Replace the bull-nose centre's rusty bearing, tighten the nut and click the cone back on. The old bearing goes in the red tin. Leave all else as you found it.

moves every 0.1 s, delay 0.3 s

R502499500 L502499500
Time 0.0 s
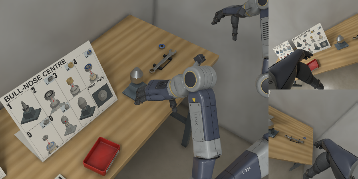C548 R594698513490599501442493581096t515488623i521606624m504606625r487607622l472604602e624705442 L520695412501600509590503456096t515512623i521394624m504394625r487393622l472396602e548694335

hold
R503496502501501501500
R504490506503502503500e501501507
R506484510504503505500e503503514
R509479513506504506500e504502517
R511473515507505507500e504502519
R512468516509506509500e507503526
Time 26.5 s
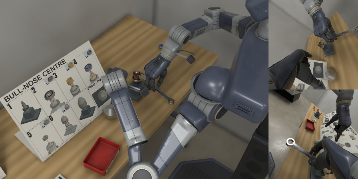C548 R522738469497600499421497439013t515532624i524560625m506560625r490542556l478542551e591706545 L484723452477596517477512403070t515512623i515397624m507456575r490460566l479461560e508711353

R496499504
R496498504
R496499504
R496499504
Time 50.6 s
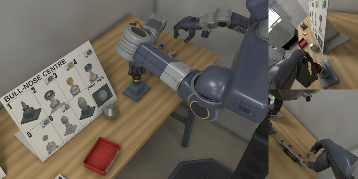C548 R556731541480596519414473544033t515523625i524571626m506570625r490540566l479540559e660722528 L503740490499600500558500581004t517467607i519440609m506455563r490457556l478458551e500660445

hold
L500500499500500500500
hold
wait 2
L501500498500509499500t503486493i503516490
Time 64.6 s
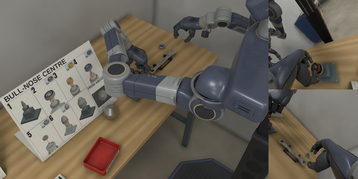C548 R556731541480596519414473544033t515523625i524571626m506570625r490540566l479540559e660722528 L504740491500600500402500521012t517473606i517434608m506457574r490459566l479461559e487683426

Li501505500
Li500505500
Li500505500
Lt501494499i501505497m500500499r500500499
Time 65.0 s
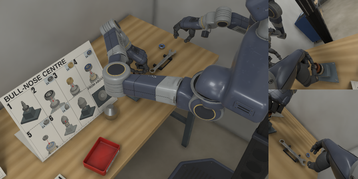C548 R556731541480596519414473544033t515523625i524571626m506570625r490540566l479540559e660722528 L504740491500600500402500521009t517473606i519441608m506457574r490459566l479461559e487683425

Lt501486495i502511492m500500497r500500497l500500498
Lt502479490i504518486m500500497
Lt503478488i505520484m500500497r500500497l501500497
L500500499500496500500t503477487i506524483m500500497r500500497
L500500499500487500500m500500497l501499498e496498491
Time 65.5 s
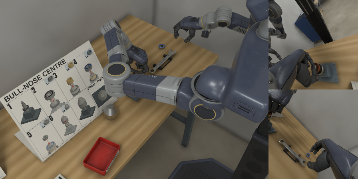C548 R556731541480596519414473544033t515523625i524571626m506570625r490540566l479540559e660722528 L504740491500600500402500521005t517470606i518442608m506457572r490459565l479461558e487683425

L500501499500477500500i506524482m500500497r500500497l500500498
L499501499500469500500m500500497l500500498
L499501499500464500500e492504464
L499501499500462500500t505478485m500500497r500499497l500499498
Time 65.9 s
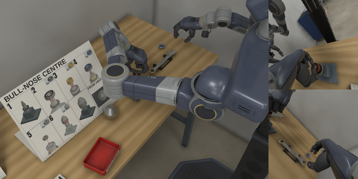C548 R556731541480596519414473544033t515523625i524571626m506570625r490540566l479540559e660722528 L504740491500600500400500503004t516468607i518441609m506456568r490459561l479460555e486682421

L499501499500461500500e495498462
L499501498501461500500
L499501498501462500500i506524482m500499498r500499498l500499498e498490467
Re500501500 L499501498500462500500
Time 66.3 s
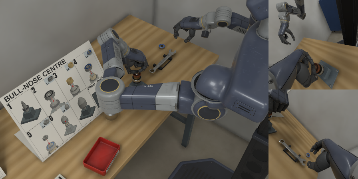C548 R556731541480596519414473544033t515523625i524571626m506570625r490540566l479540559e660722528 L503740491500600499414499449004t516468607i518441609m506456565r490459558l478459553e483682405

L499501498500462500500
L499501497500463500500
L500501497500466500500e504458498
L500502497500470500500e507451509
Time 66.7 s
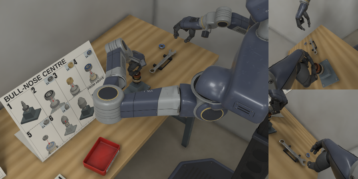C548 R556731541479596519414473544033t515523625i524571626m506570625r490540566l479540559e660722528 L503740491500600499449499414004t516468607i518441609m506455563r490458556l478459551e482677395

L501502497500473500500e507462511
L501502496500473500500e503489508
L501502496500471500500e497515503
L501502496500469500500e495522506
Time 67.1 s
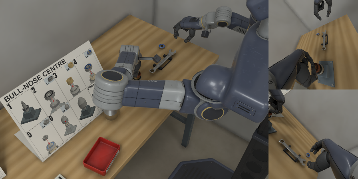C548 R556731541480596519414473544033t515523625i524571626m506570625r490540566l479540559e660722528 L503740491500600500494500400004t516468607i518441609m506455563r490458556l478458551e484660394

L501502496500466500500e496518515
L501502497500463500500e498514526
L502502497499462500500
L502502497499462500500e502507537
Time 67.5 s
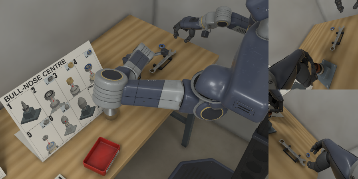C548 R556731541480596519414473544033t515523625i524571626m506570625r490540566l479540559e660722528 L503740491500600500544500410004t516467607i518441609m506455563r490458556l478458551e483662398

L502502497500462500500
L502502497500462500500e507508539
L503502497499462499500e509504538
L503502497499462499500e511505537
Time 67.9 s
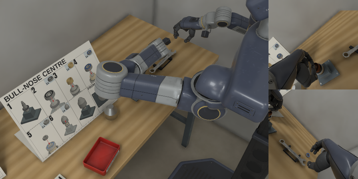C548 R556731541480596519414473544033t515523625i524571626m506570625r490540566l479540559e660722528 L503739490500600500582500442004t516468607i518441609m506455563r490458556l478458551e484665409

L503502497500462500500
L503502497500462500500e512509530
L503502497499462499500e516495531
L503502498499462499500e519482530
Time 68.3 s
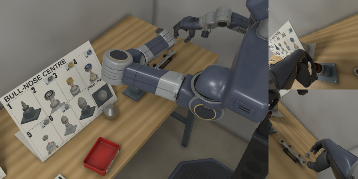C548 R556731541480596519414473544033t515523625i524571626m506570625r490540566l479540559e660722527 L503739490500600501600500503004t516468607i518441609m506455563r490458556l478458551e488669428

L503502498499462500500e520480527
L503502498500463500500e518487523
L503502498500469499500e513493516
L503502499500477499500e511494512
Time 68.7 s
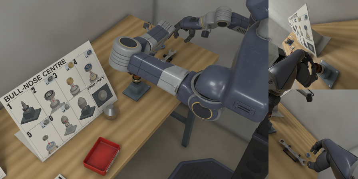C548 R556731541480596519414473544033t515523625i524571626m506570625r490540566l479540559e660722528 L503739490500600500582500557004t517468607i518441609m506455563r490458556l478458551e496663440

L503502499500488500500
L503502499500496500500
L503502498500499499500
hold
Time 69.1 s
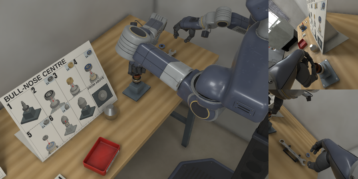C548 R556731541480596519414473544033t515523625i524571626m506570625r490540566l479540559e660722528 L503739490499600500559501581004t517467607i518441609m506455563r490458556l478458551e500660444

L500499499500500500500
hold
Li506525480r500499500
hold
L501500499t504481488i505522484
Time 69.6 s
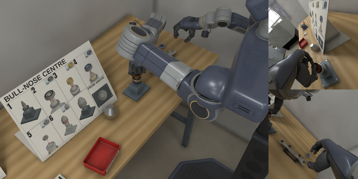C548 R556731541480596519414473544033t515523625i524571626m506570625r490540566l479540559e660722528 L503739490500600500558501582004t517468607i518441610m506455563r490458556l478458551e500660445

L501501499500508499500t502491495i502511494
L502502499500518499500t500501500i500499500r500501500
L502502498501529500500t499502500i500498500
L501501498500538500500t499504500i500497500e495485486
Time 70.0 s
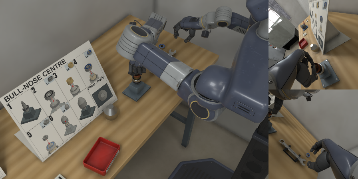C548 R556731541480596519414473544033t515523625i524571626m506570625r490540566l479540559e660722528 L503739490499600500559501581004t517468607i518441610m506455563r490457556l478458551e500660445

L500500499500542500500t499505501i500497500
L499499499500543500500t499508499i499491498m500501504r500500503l500501503e492483478
L500499498500543500500t500504499i499492497m500502507r500501504e487490472
L500499498500542500500t500501499i499495498m500502507r500501507l501502506
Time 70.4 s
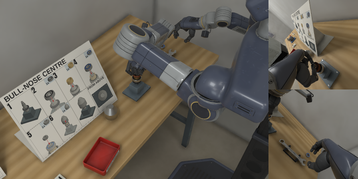C548 R556731541480596519414473544033t515523625i524571626m506570625r490540566l479540559e660722528 L503740490500600500593500536010t517471607i518436610m506455563r490458556l478458551e498654438

L499499499500542499500i500500499m500500506l500501504e483500462
L499499499500543499500i500502500m500499505r500501504l500500502e481507456
L499499499501543500500r500500502l500500502
L499499499501542500500r500500502l501501503
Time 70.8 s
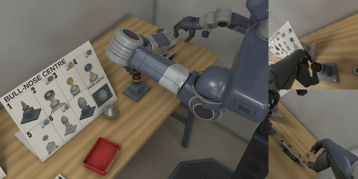C548 R556731541480596519414473544033t515523625i524571626m506570625r490540566l479540559e660722528 L503740490500600499598500479017t517475606i517429607m506458570r490459562l478460555e493651429

L500499499501540500500
L500500499501538499500e494508464
L500500499500534499500e494514469
L499499500501530500500
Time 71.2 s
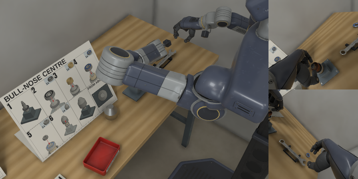C548 R556731541480596519414473544033t515523625i524571626m506570625r490540566l479540559e660722528 L503739490500600499559500419016t517475606i517431607m506457574r490460565l479461559e487652406

L499499500501527500500
L499500500500525500500e499505492
L500500501500525500500e494525489
L501499500500526500500
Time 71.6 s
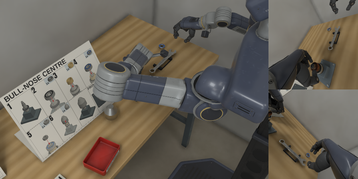C548 R556731541480596519414473544033t515523625i524571626m506570625r490540566l479540559e660722528 L503740490500600500520500402016t517475606i517431607m506457574r490460566l479461559e485655397

L500499499500527500500
L501500499500532500500
L501500499500537500500
L502500500500540500500e499531520
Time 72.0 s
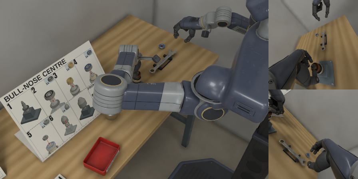C548 R556731541480596519414473544033t515523625i524571626m506570625r490540566l479540559e660722528 L503739491500600499481499402016t517475606i517431607m506457574r490460566l479461559e484663393

Re500501500 L502500500500542500500
L502501500500543500500e502513537
Re500501503 L502501500500543500500
L501500500500543501500e506500544
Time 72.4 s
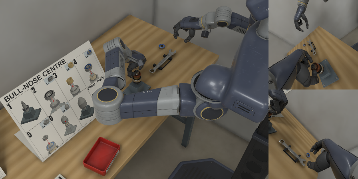C548 R556731541480596519414473544033t515523625i524571626m506570625r490540566l479540559e660722527 L503739491500600500426500433016t517475606i517431607m506457574r490460566l479461559e482681399

L501500499500543501500
L501499499500537500500e510496539
L502500498500529500500
L501500498500518501500
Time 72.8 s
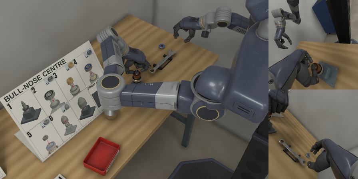C548 R556731541480596519414473544033t515523625i524571626m506570625r490540566l479540559e660722528 L503740491500600500400500492016t517475606i517431607m506457574r490460566l479461559e485683417

hold
hold
hold
hold
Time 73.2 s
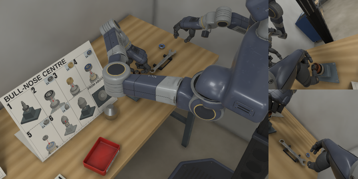C548 R556731541480596519414473544033t515523625i524571626m506570625r490540566l479540559e660722528 L504740491500600500402500521016t517475606i517431607m506457574r490460566l479461559e487682426

Lt501496500i501505500
hold
Lt501496500
Li500505500
Lt500498500
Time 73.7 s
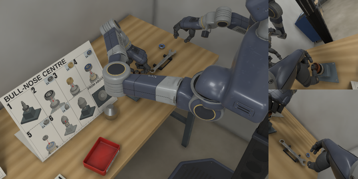C548 R556731541480596519414473544033t515523625i524571626m506570625r490540566l479540559e660722528 L504740491500600500402500521013t517473606i518434607m506457574r490460566l479461559e487682426

Lt499503500i500505500
Li501505500
Li501505500
Lt501493497i501505497l500499499
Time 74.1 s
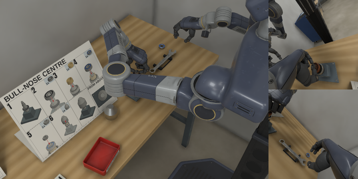C548 R556731541480596519414473544033t515523625i524571626m506570625r490540566l479540559e660722528 L504740491500600500402500521007t518470607i518439608m506457574r490460566l479461559e487682426

Lt502483493i502512492m500500497r500500497l500499498
Lt503476488i504518486l501500497
Lt503477488i505520485m500500497r500500497l501500497
Lt503476487i505523484m500500497r500500497
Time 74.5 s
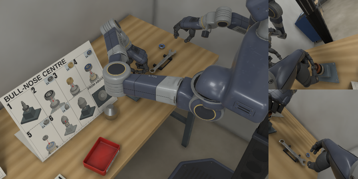C548 R556731541480596519414473544033t515523625i524571626m506570625r490540566l479540559e660722528 L504740491500600500402500521007t517472606i519442608m506457574r490460566l479461559e487682426

Lm500500497l500500498e501507502
Lt503477486i505523483m500500497r500500497l500500498e502513502
Li505523482m500500497l500500498e502514501
L501501498500493500500t503477485m500500497r499500497l500499498
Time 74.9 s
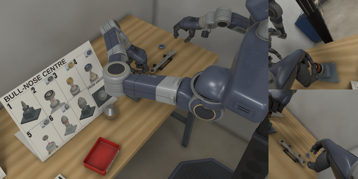C548 R556731541480596519414473544033t515523625i524571626m506570625r490540566l479540559e660722528 L504740491500600500402500521004t517468607i518441608m507456570r491460562l479461556e487682426

L500501498500483500500
L500501498500474500500m500500497r500499498l500499498
L500501499500466500500
L499501499500463500500
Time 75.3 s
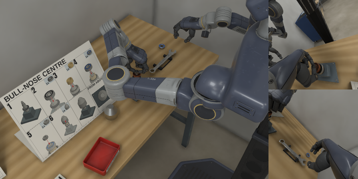C548 R556731541480596519414473544033t515523625i524571626m506570625r490540566l479540559e660722528 L504740491500600500401500516004t517468607i519441609m507456566r490460559l479460553e487687424

L499501499500462500500m500499499r499499499l500499499
L499501498500462500500e497506463
L499501498501462500500
L500501498501462500500r500498499e499497467
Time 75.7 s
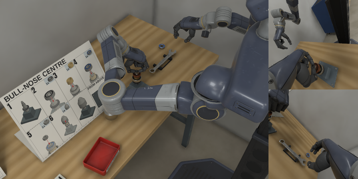C548 R556731541480596519414473544033t515523625i524571626m506570625r490540566l479540559e660722528 L503740491500600499407499464004t515468607i519441609m507456563r490459557l479459551e484692408

L500501498500461500500
L500501497500462500500
L500501497500462500500
L500501497500462500500e499482490
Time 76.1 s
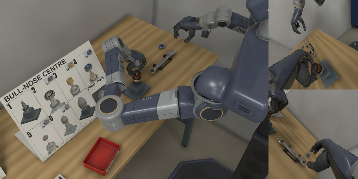C548 R556731541480596519414473544033t515523625i524571626m506570625r490540566l479540559e660722528 L503739491500600500441500419004t515467607i519441609m507455563r490457556l478458551e484690394

L500502497500463500500
L501502497500464500500
L501502497500463500500e498498511
L501502497500462500500
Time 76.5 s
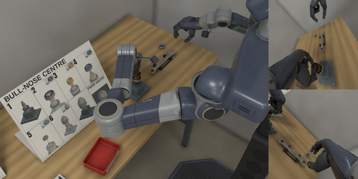C548 R556731541480596519414473544033t515523625i524571626m506570625r490540566l479540559e660722528 L503739491500600500494500400004t515467607i519441609m507455563r490457556l478458551e483684389

L501502497500462500500e499506526
L502502497500462500500
L502502497499461500500e501505538
L502502497499461499500e504502542
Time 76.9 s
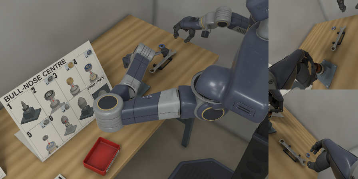C548 R556731541480596519414473544033t515523625i524571626m506570625r490540566l479540559e660722528 L503739491500600500541500409004t515467607i519440609m507455563r490457556l478458551e483684393

L502502497500462500500e506500541
L503502497500462500500
L503502497499462500500e511503540
L503502497499462499500e510487537
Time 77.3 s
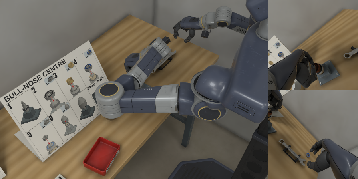C548 R556731541480596519414473544033t515523625i524571626m506570625r490540566l479540559e660722528 L503739490500600500588500452004t515467607i519440609m507455563r490457556l478458551e484685413

L503502497499462499500e512474537
L503502498499462500500e513471534
L503502498500463500500e515471530
L503502498500463500500e516471526
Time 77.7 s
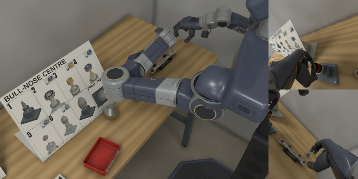C548 R556731541480596519414473544033t515523625i524571626m506570625r490540566l479540559e660722528 L503739490500600500600500500004t515467607i519440609m507455563r490457556l478458551e487684425

L503502498500462499500e517475524
L503502498500467499500e515479518
L503502499500475499500t506478485e513485515
L503502499500486499500
